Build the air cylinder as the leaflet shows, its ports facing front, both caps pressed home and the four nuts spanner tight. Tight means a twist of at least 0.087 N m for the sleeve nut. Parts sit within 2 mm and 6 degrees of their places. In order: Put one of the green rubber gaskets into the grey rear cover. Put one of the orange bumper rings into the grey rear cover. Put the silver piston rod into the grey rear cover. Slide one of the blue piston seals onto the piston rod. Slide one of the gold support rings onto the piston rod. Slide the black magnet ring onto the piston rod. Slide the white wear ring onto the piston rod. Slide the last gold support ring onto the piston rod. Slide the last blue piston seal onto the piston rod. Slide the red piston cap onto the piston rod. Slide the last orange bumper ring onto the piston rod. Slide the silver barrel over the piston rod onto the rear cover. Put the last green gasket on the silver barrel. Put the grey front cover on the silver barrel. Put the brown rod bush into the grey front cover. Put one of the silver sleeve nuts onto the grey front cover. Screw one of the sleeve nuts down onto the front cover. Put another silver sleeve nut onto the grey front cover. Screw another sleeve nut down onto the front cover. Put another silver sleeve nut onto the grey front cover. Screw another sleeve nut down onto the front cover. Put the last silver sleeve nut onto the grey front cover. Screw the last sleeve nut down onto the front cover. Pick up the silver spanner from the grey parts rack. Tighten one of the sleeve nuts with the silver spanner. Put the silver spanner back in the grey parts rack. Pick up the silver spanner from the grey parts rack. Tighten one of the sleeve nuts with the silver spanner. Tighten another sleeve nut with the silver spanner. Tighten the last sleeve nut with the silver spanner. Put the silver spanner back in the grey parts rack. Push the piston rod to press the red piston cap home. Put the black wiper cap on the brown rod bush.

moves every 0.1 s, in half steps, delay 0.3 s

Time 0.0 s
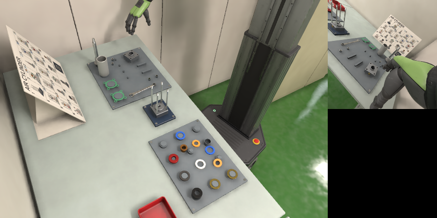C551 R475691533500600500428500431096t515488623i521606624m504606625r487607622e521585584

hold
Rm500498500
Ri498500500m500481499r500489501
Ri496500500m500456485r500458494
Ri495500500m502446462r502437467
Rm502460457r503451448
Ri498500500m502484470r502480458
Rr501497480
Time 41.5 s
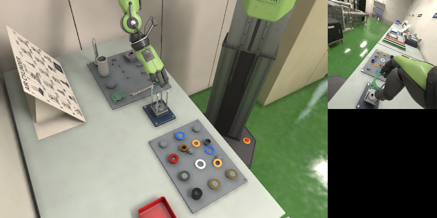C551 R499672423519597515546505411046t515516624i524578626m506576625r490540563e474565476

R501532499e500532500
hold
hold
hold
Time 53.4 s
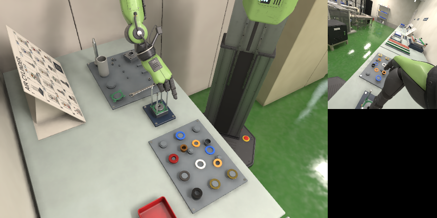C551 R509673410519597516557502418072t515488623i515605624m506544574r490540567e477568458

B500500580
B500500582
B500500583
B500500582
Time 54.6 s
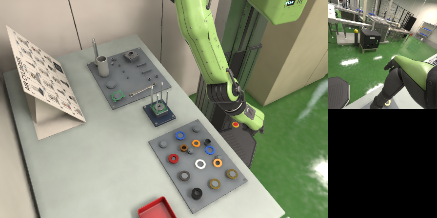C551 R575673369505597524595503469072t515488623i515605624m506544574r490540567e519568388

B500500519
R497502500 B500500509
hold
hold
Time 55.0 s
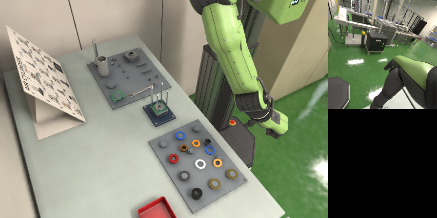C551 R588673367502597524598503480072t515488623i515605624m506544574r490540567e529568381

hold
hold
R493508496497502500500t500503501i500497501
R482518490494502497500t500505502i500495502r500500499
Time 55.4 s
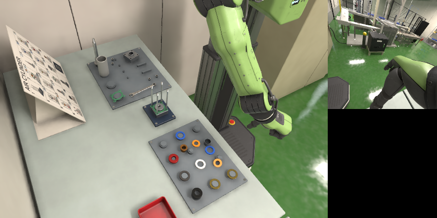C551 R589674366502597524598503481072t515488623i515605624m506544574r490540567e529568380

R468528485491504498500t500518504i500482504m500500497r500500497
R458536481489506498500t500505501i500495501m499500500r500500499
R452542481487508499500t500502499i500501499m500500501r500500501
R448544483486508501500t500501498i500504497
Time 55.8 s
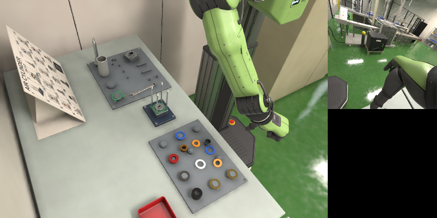C551 R585677364504598521598501479060t515495625i515596627m507544574r490540565e526571382

R446546489487508502500t500501500i500502499
R441546490487508502500t500513502i500490501m500500497r500500498
R442544493489508503500t500504500i500500499m499500500r500499500
R442544499489506503500t500506499i500495499m500500501r500500501
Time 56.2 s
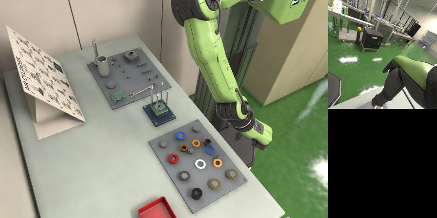C551 R574686361505599511596498474054t515500625i515593626m506544574r490540566e517580387

R445542502489506506500t500502498i500498498r500500501
R451538504492506506500t500507499i500492499
R461528505495506506500t500501500i500499500
R472518504496504504500t501513499i501488499m500500498r500500498
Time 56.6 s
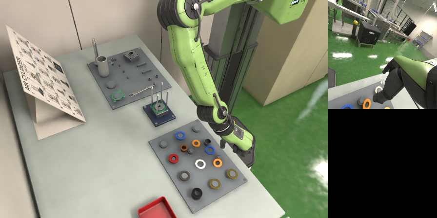C551 R562695360503600503595498469042t515508625i515587626m506544574r490540566e510588393

R486508501t500502500i500496500m499500500r500500499
Rt500503500i500497500r500500501
R501500501m500500501r500500501
R501500501
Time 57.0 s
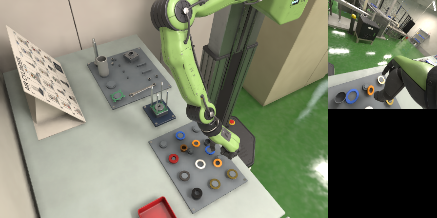C551 R555700360500600500594500466029t516517624i516577625m506544574r490540565e507591396

hold
R500502500500504500500
R499504501499508499500
hold
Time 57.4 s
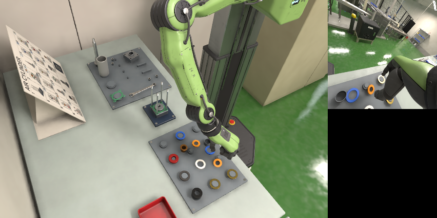C551 R556700360500600500594500466031t515515624i515579625m506544574r490540566e507591396

R501500501
hold
hold
hold
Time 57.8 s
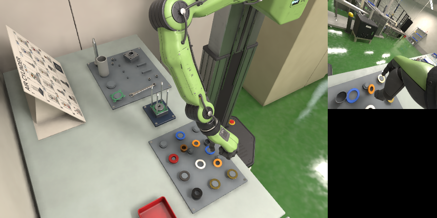C551 R555700361500600499593499463031t515515624i515579625m506544574r490540566e506592398

R500510500e501508499
R500526500e501524499
R500542500e500540500
R501552499e499546501
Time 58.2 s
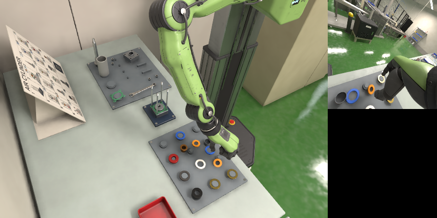C551 R555700361500600499593499463031t515515624i515579625m506544574r490540566e506592398

R501558499e497550503
R501556499e499548501
R503552500e500546500
R504540498e504542496
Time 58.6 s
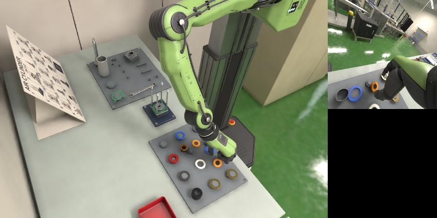C551 R555710361500600499593500463031t515515624i515579625m506544574r490540566e506602398

R503524497e504524496
hold
Rt499501500
hold
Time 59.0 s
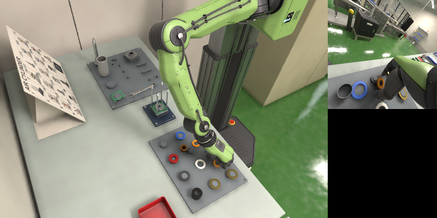C551 R556719361501600500593499463031t516515624i515578625m506544574r490540566e506610398

hold
Rt500503500i500498500
Rt500511500i500489500
Rt500511500i500488500
Rt500503500i500497500m500500499r500500499
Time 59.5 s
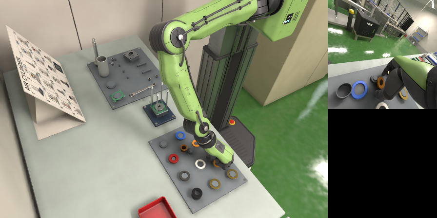C551 R555719361500600499593499463030t515516624i515578625m506544574r490540566e506610398

R500500500t500503499i500497499m500500498r500500498
Rt500503499i500497499m500500497r500500498
Rr500501498
Rm500500498
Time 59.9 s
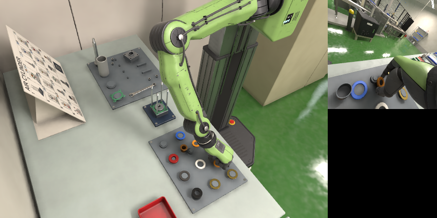C551 R555719361500600499593499463018t515524624i515570625m506544573r490540565e506610398

R501492501r500500499e501492499
R501480501e501480499
R500472500r500500499e501470499
R500474500e500474500
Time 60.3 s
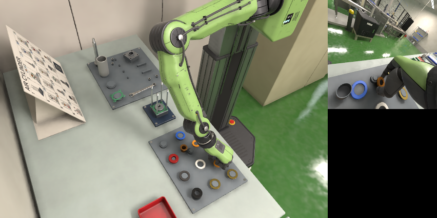C551 R555718361500600499593499463016t515526624i515569625m506544571r490541563e506610398

hold
hold
hold
R500500500
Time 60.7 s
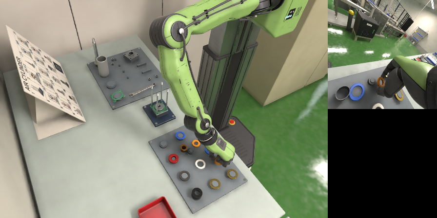C551 R555713361500600499593499463016t515526624i515569625m506544571r490541562e506605398

hold
R501498501
R501488501e501488499
R500472500e501472499
R499456501e501458499
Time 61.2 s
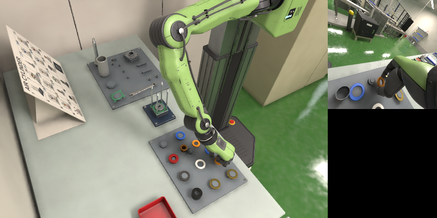C551 R555714361501600499593499463016t515526624i515569625m506544571r490541562e506605398

R499446501e503452497
R500440503e504450496
R500442503e503452497
R497448503e501454499
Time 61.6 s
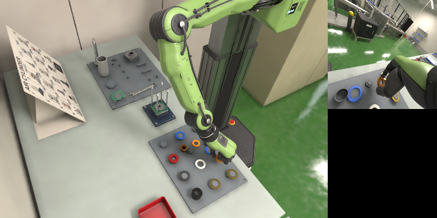C551 R556706360501600500593499463016t515526624i515569625m506544571r490541562e506598397

R496458504e497458503
hold
hold
R501502499
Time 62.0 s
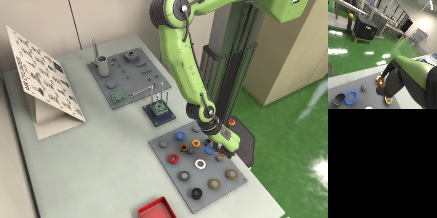C551 R556696360501600500593499463016t515526624i515569625m506544571r490541562e506588397

hold
hold
R514494502497498500500
R527490503493496502500
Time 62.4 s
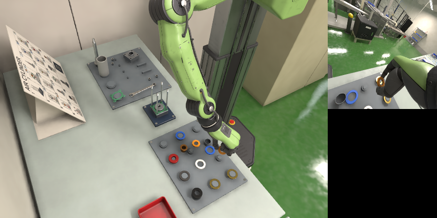C551 R555695361501600499593499463016t515526624i515569625m506544571r490541562e506587398

R543484506488494505500
R553478507483492507500
R561470509481490507500
R563464514478488507500
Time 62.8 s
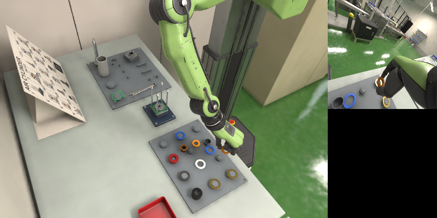C551 R559694361500600496594499465016t515526624i515569625m506544571r490541562e506587397

R563460519476488508500
R558456522478488510500
R551454524479490508500
R544454523481492507500
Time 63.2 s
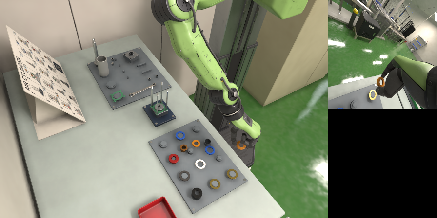C551 R573686363494598479596500473016t515526624i515569625m506544571r490541562e508584395

R531462520485494505500
R519474515490494502500
R509486508496496502500
hold
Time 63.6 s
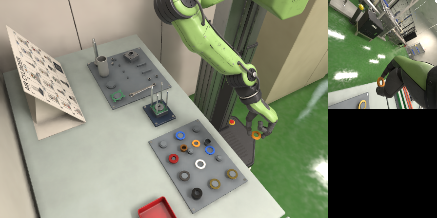C551 R582677367490593466598502479016t515526624i515569625m506544571r490541562e509581394

hold
hold
hold
B500500495
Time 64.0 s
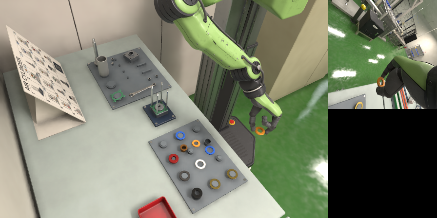C551 R583675368490593464598503480016t515526624i515569625m506544571r490541562e509581394

B500500485
B500500473
R499500501 B500500462
B500500452
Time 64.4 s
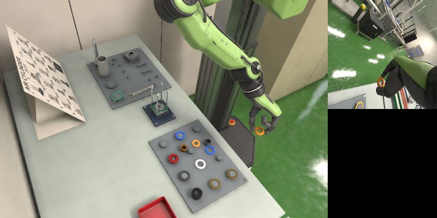C551 R581675368490593464598503479016t515526624i515569625m506544571r490541562e508581395

R499500501 B500500442
B500500435
B500500428
B500500423
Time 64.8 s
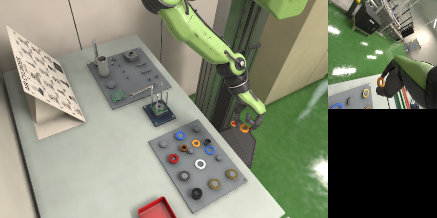C551 R568675371486593465595503468016t515526624i515569625m506544571r490541562e500581404

R499500501500502500500 B500500420
B500500418
B500500417
B500500419
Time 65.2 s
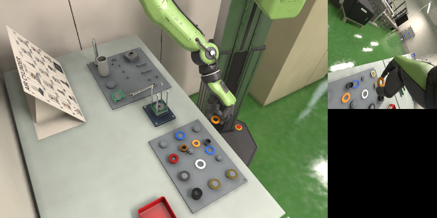C551 R542676383478593470584502446016t515526624i515569625m506544571r490541562e482581433

B500500422
B500500426
B500500433
B500500440
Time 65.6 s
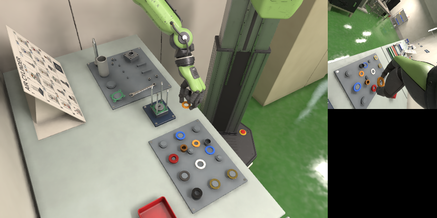C551 R519676400471593476569502427016t515526624i515569625m506544571r490541562e473581463

B500500449
R501498499 B500500458
B500500468
B500500480
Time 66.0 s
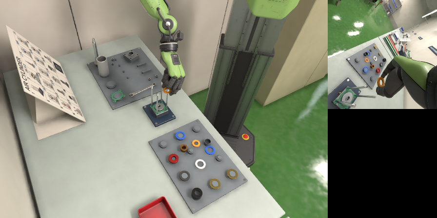C551 R505676416467593481555502416016t515526624i515569625m506544571r490541562e471581486

R501500499500498500500 B500500491
hold
hold
R501498499
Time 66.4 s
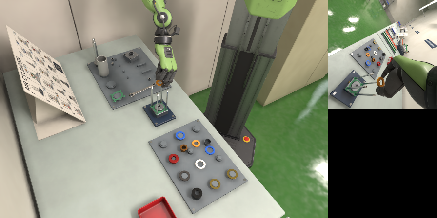C551 R501675422466593483549502413016t515526624i515569625m506544571r490541562e472581495

hold
hold
hold
R499504501499500499500
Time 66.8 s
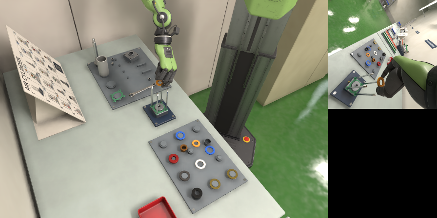C551 R501675422466593483550502413016t515526624i515569625m506544571r490541562e472581495

R499506504
R499504504499500499500
hold
hold
hold
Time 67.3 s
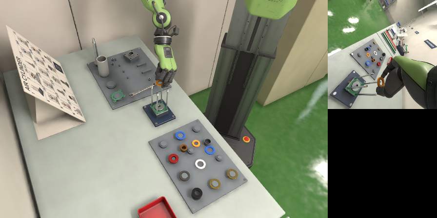C551 R501676423467593482550501413016t515526624i515569625m506544571r490541562e472582497

hold
hold
R500502500
hold
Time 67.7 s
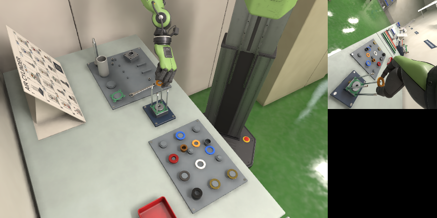C551 R501676423467593482550501413016t515526624i515569625m506544571r490541562e472582497

hold
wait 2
R500510500e500512503
R500526500e500530503
R500542500e502544504
